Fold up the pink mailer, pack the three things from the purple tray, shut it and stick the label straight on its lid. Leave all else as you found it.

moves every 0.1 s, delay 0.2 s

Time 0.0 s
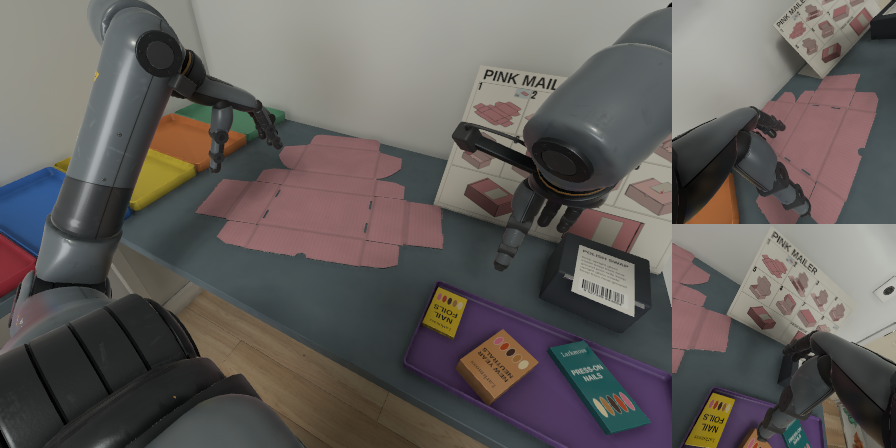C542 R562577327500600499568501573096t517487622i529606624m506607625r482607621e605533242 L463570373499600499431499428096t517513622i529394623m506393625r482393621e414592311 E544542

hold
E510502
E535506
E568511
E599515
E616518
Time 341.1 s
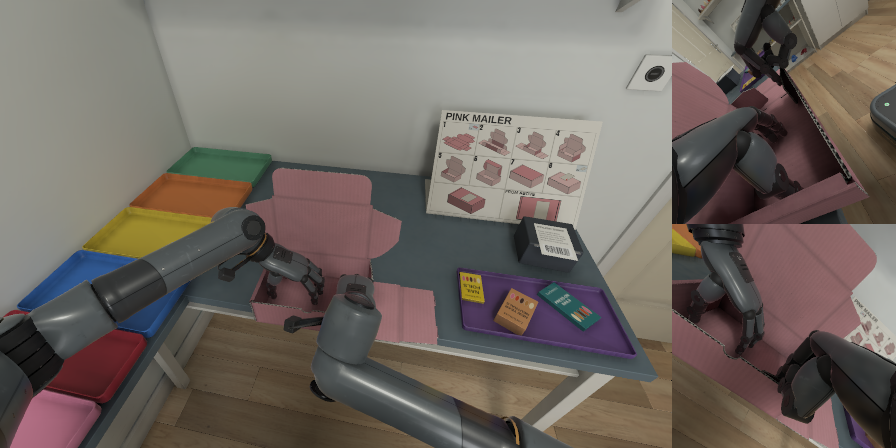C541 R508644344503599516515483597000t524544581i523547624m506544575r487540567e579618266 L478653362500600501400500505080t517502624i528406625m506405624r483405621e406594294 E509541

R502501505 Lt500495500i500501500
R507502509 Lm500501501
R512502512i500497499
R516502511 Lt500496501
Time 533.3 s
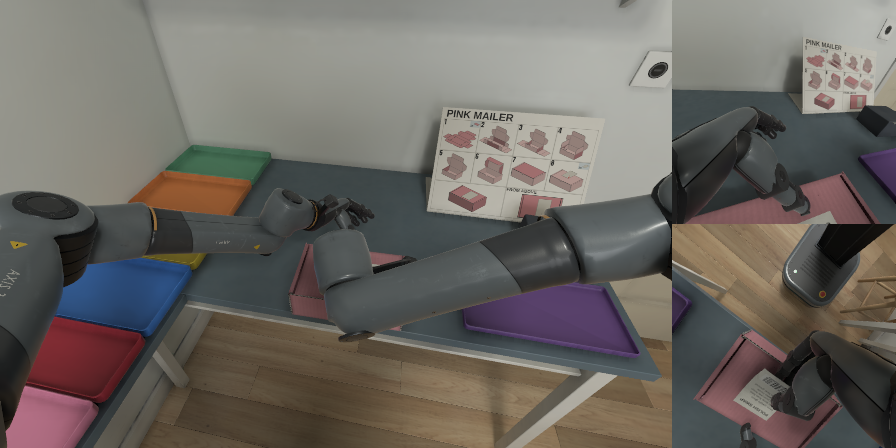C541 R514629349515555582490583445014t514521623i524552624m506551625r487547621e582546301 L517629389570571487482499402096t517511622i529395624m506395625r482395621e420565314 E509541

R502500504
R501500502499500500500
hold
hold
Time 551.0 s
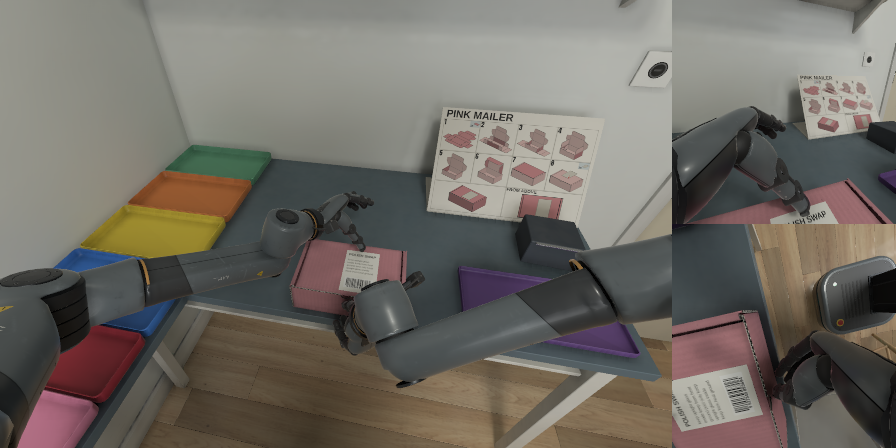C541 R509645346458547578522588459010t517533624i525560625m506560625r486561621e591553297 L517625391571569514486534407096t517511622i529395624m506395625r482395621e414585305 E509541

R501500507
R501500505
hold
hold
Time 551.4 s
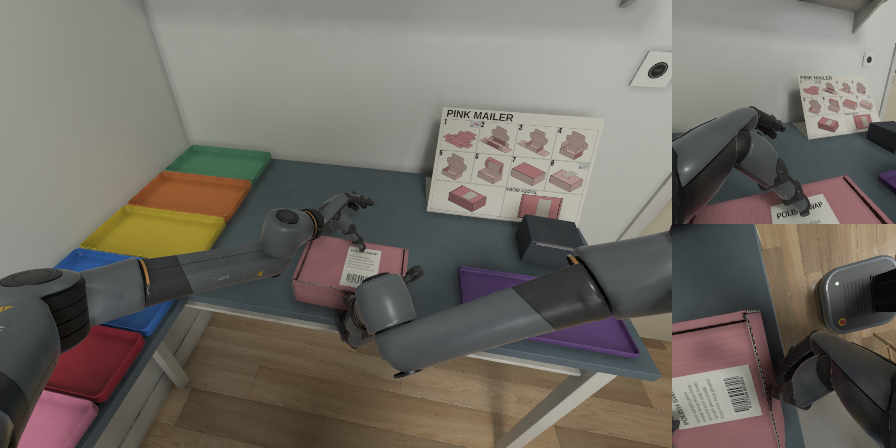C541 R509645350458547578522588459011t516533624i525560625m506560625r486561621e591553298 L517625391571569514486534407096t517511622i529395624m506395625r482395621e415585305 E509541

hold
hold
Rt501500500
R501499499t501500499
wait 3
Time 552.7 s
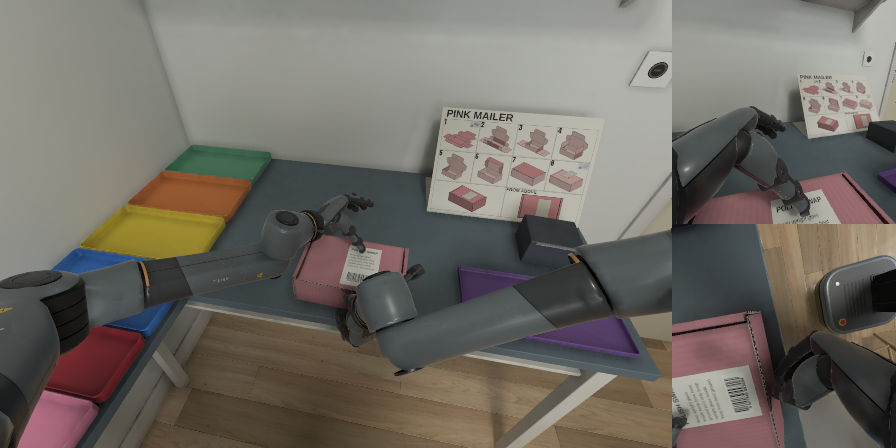C541 R509645349458547578522588459010t517533624i525560625m506560625r486561621e591553298 L517626389571569514486534407096t517511622i529395624m506395625r482395621e414586304 E509541

L500508493
L500508495
L500506497
L500506498
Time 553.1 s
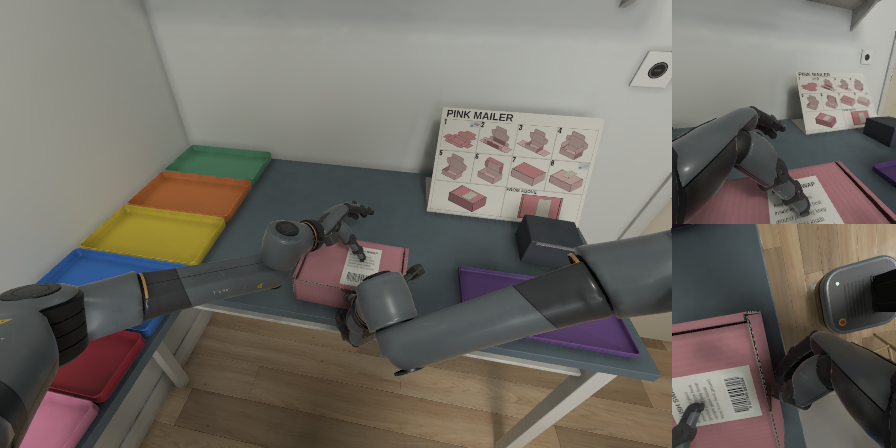C541 R509645349458547578522588459010t517533624i525560625m506560625r486561621e591553298 L517629386571569514486534407096t517511622i529395624m506395625r482395621e414590302 E509541

L500506498t499501500
L501505497
L501505495
L501505493t497503498
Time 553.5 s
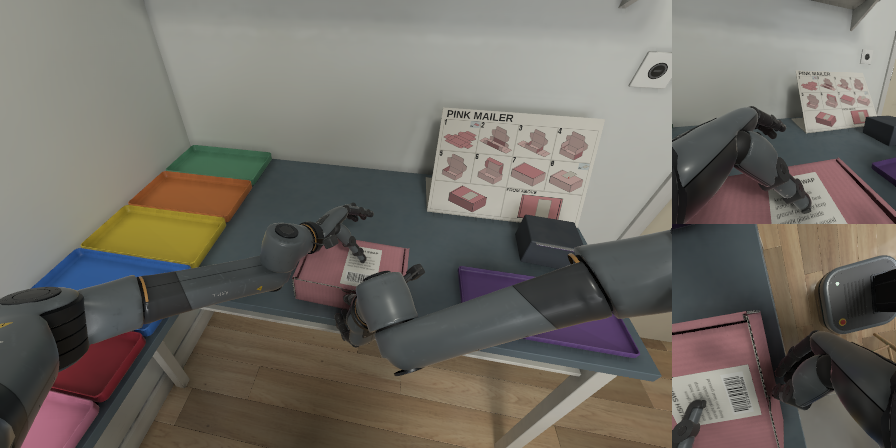C541 R510645350458547578522588459010t517533624i525560625m506560625r486561621e591553298 L517630386571569514486533407096t519509623i529395624m506395625r482395621e414590302 E509541

L500505490t496505498
L499505489
L498505489t495507497
L497505488
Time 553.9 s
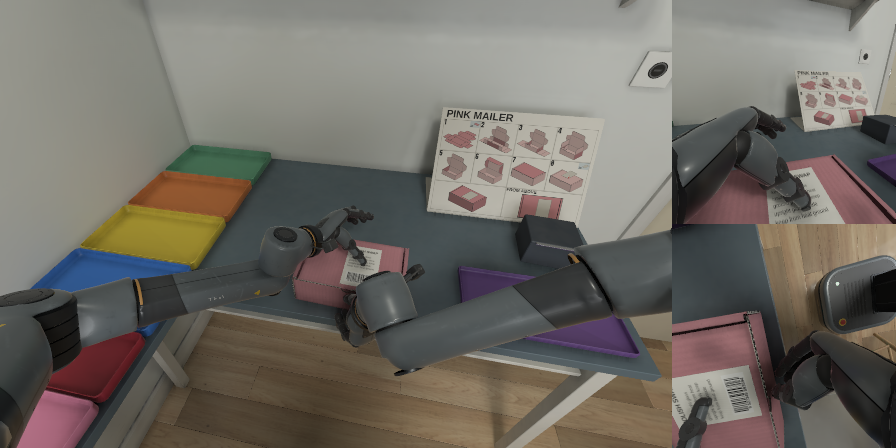C541 R509645350458547578522588459010t517533624i525560625m506560625r486561621e591553298 L516630383571569514486533407095t519507624i529395624m506395625r482395621e411590300 E509541

L497505488t494508496
L497505488t494507497
L497505487t494506497
L497505488
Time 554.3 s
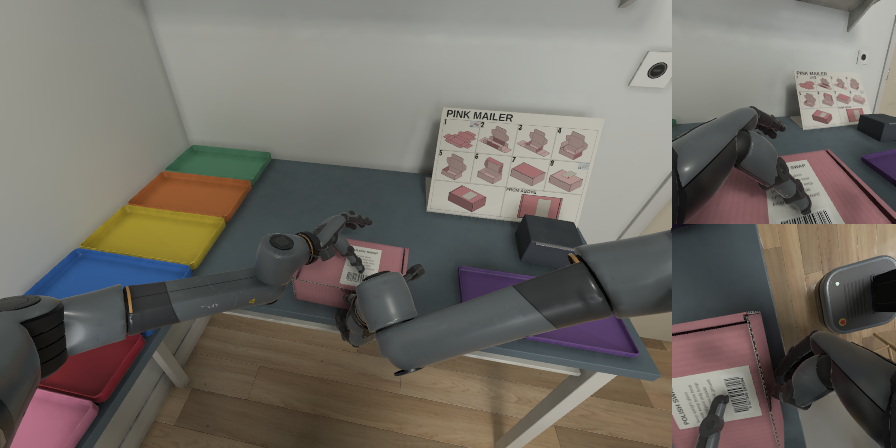C541 R509645350458547578522588459010t517533624i525560625m506560625r486561621e591553298 L515630378571569514486533407096t518511622i529395624m506395625r482395621e408590298 E509541

L498505488
R500500500 L498505489t494504497
L498506490
L498505492
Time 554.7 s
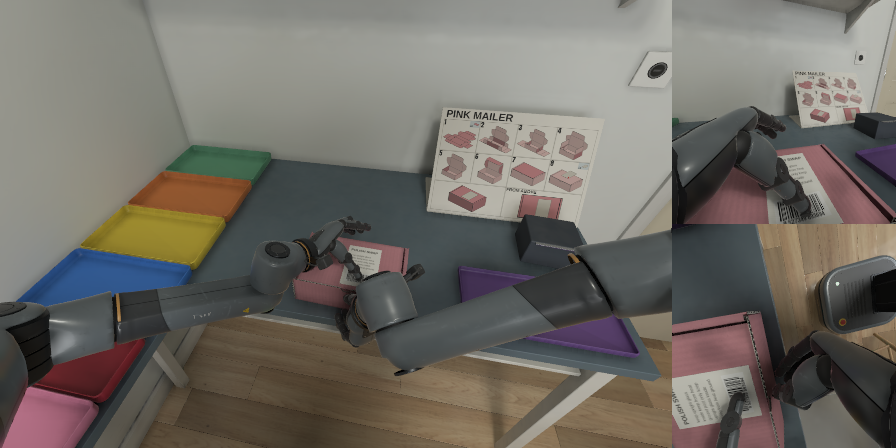C541 R509645349458547578522588459010t517533624i525560625m506560625r486561621e591553298 L514630373571569514486533407096t518512622i529395624m506395625r482395621e406590295 E509541

L498505495
Lt494503498
hold
hold
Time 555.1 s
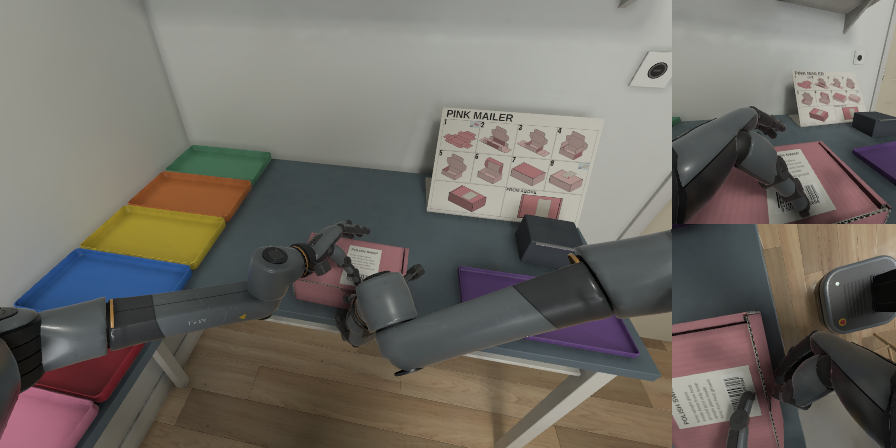C541 R509645349458547578522588459010t517533624i525560625m506560625r486561621e591553298 L514630371571569514486533406096t517511621i529395624m506395625r482395621e405590294 E509541

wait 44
L503504498
L507504498
L511505497
L514506496
L514505497t499502499
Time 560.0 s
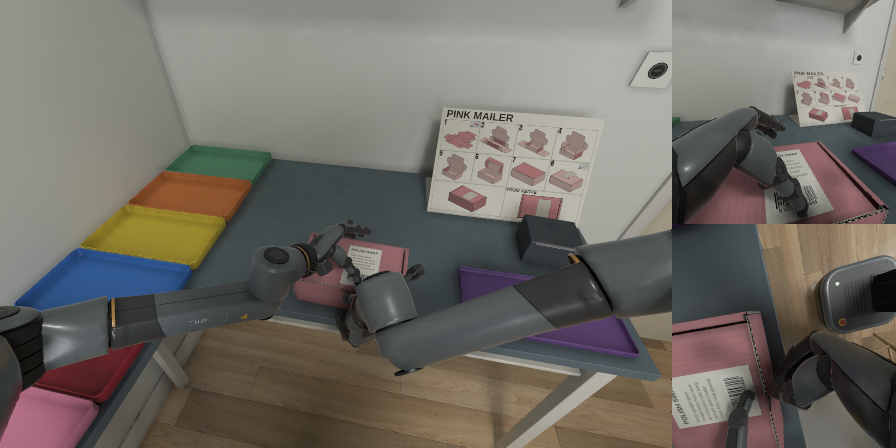C541 R510645349458547578522588459010t517533624i525560625m506560625r486561621e591553298 L515630371571569514486533407096t514512620i529395624m506395625r482395621e406590296 E509541

L513505498
L510505502t501500500
L507504507
L506503512t501497502
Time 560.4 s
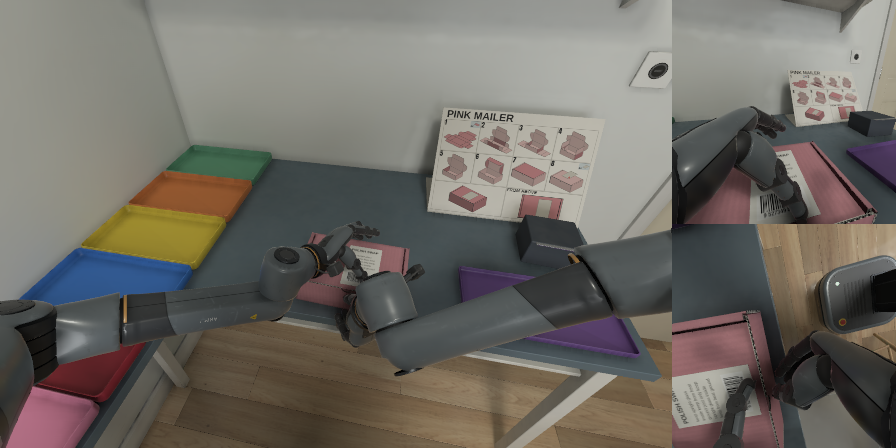C541 R509645349458547578522588459010t517533624i525560625m506560625r486561621e591553298 L520630371570570513485532407096t514517618i529395624m506395625r482395621e409590298 E509541

L505502516
L505502518
L504502519
L504501519
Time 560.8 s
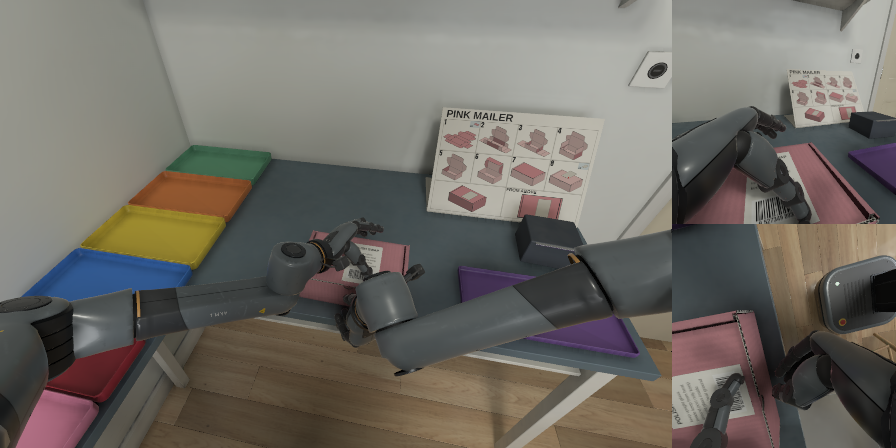C541 R509645349458547578522588459010t517533624i525560625m506560625r486561621e591552298 L522631376571570513485533407096t517518618i529395624m506395625r482395621e413591300 E509541

L504501518e512502506
L504501518e513501506
L504500519
L504500518
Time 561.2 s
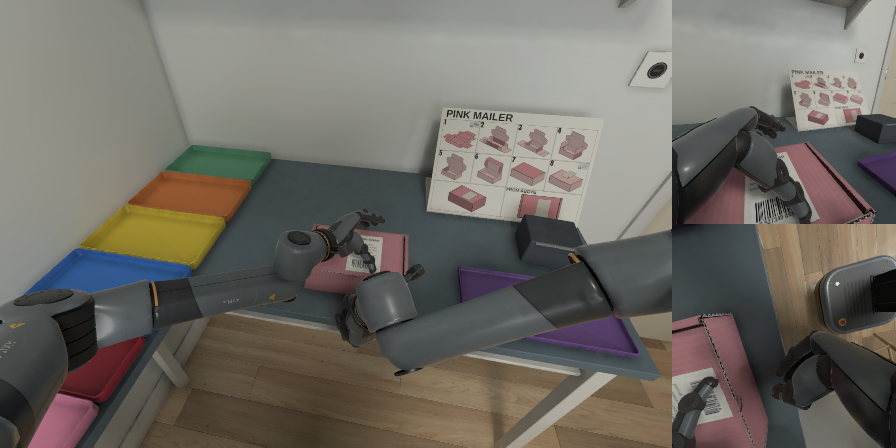C541 R509645349458547578522588459010t517533624i525560625m506560625r486561621e591552298 L524631383571569514486533407096t517518618i529395624m506395625r482395621e418591303 E509541

L503500516
L502500513t498498501
L500499511
L497499508
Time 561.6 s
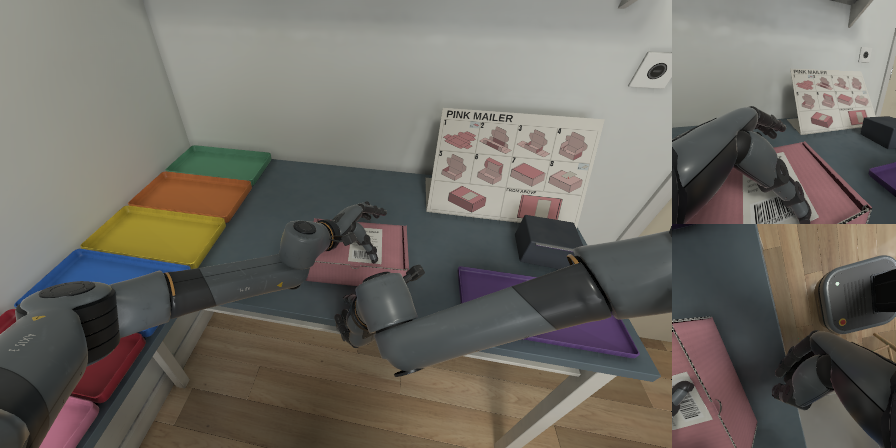C541 R509645349458547578522588459010t517533624i525560625m506560625r486561621e591553298 L525631391571570514486533407096t516517619i529395624m506395625r482395621e423592306 E509541

L492499506
L488500504
L485500504
L485500503
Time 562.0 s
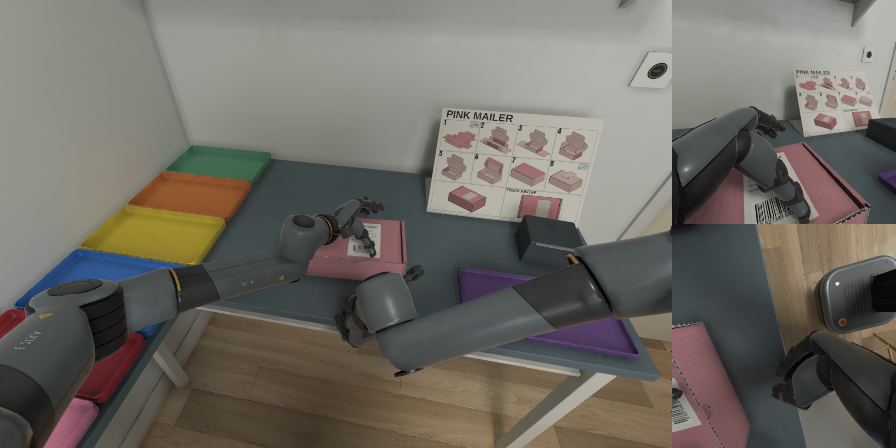C541 R509645349458547578522588459010t517533624i525560625m506560625r486561621e591553298 L523631394570570514486533407096t516516619i529395624m506395625r482395621e422592305 E509541

L485500503
L485501504
L486501503t499499500
L488501501
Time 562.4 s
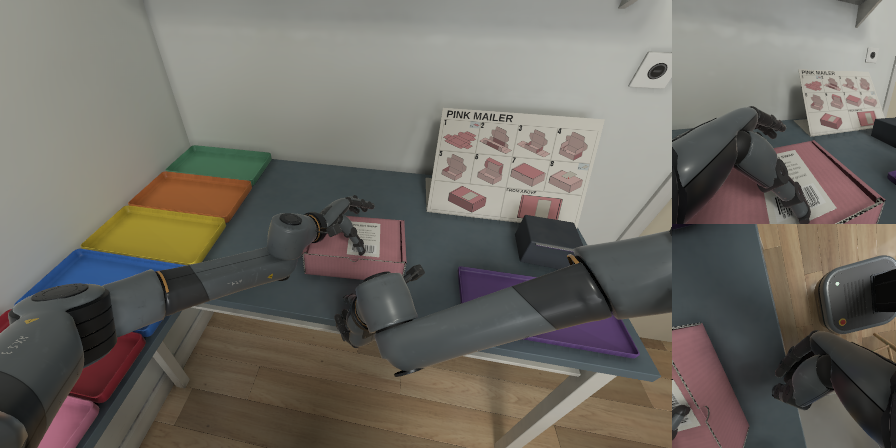C541 R509645349458547578522588459010t517533624i525560625m506560625r486561621e591553298 L516631395571569514486533407096t516516619i529395624m506395625r482395621e419592303 E509541

L491501499t499499500
L494501495
L495501490
L496501486
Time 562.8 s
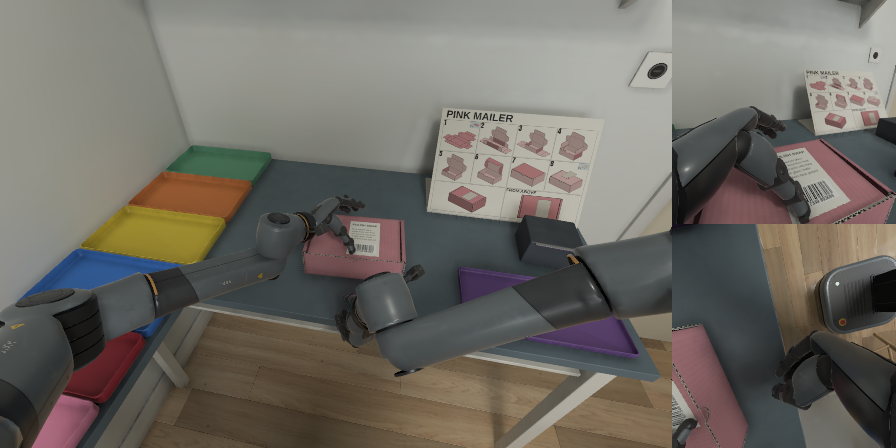C541 R509645349458547578522588459010t517533624i525560625m506560625r486561621e591553298 L512631395571569514486533407096t516515620i529395624m506395625r482395621e416592302 E509541

L496501484
L497501483
L497502482
L496502481
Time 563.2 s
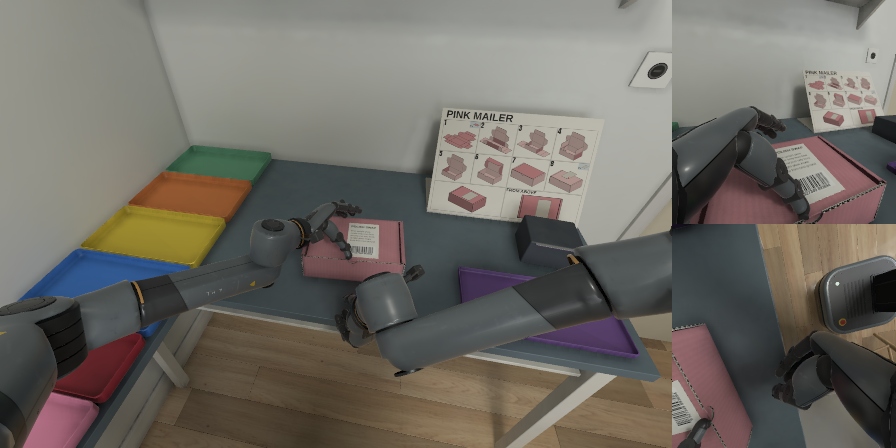C541 R509645349458547578522588459010t517533624i525560625m506560625r486561621e591553298 L510631389570570515486534407096t516514620i529395624m506395625r482395621e411592298 E509541

L495501482t499502499
L496502482t499502499e489500491
L497502483e490500491
L497502483e491501491
